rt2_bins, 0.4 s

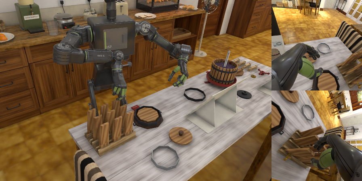R 413 -109 973, -1 -38 -92, 97 22 -10, 34, tips 15 23 124, 24 71 125, 7 72 125, -10 40 66, -21 39 60. L 479 221 1035, 1 -71 -71, -98 -14 11, 34, tips 15 -22 124, 24 -71 126, 7 -72 125, -10 -40 66, -21 -39 60. Base. Camera 1362 -444 1679, -75 36 -55, 41 91 4

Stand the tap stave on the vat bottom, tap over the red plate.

0 128 128 125 128 128 128 166 128 128 128 128 128 128 128 128 128 128 128 128 128 128 128 128 128 129 128 128 128 164 128 128 128 128 128 128 128 128 128 128 128 128 128 128 128 128 128 128
